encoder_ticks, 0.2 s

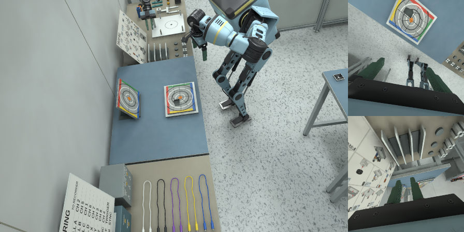R joints 91 75 -75 86 133 -63 105, 520 -392 957, 26 72 -64, -94 34 1, 24. L joints 142 54 -88 109 115 -108 59, 418 271 1172, -1 0 -100, 0 -100 0, 110. Torso joints 435. Base. Camera 853 1307 2158, -12 -58 -80, -91 39 -15
3080,2905,1195,3026,3565,1336,3239,24,3665,2665,1044,3287,3358,822,2718,110,435,0,0,2048

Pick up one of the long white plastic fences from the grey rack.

3062,2897,1194,3015,3569,1347,3220,24,3665,2665,1044,3287,3358,822,2718,110,435,0,0,2048
